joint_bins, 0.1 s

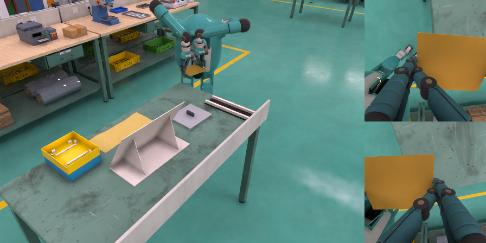R joints 133 46 -124 105 128 -54 107, 420 -93 165, 1 1 -100, 67 -74 -1, 0, tips 0 23 143, 12 23 158, -12 23 157. L joints 111 39 -85 114 -77 77 47, 339 0 160, 3 0 -100, 67 -74 2, 0, tips 0 -24 142, 12 -23 157, -12 -24 157. Torso joints 487. Base. Camera 2341 -58 1052, -82 -3 -57, -3 100 0

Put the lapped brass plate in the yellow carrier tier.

128 128 128 128 128 128 128 0 128 128 128 128 129 129 128 128 128 128 128 128 128 128 128 128 0 128 128 128 128 128 128 128 128 128 128 127 123 131
